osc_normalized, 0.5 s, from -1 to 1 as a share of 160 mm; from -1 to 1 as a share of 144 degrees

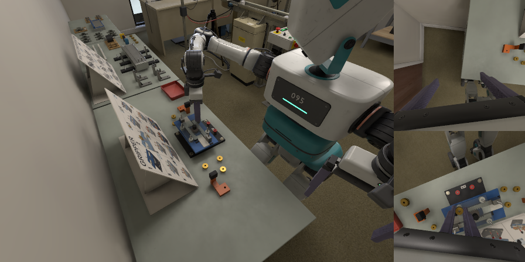R 388 -265 96, 0 0 -100, 52 86 0, 23. L 346 293 207, 0 0 -100, 23 -97 0, 128. Base. Camera 684 266 651, -32 -60 -73, -85 52 -5

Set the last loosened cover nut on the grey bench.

[-0.001, 0.000, 0.025, 0.001, -0.001, 0.430, 1.00, 0.000, 0.000, 0.000, 0.000, 0.000, 0.000, -1.00, 0.000, 0.000, 0.000]
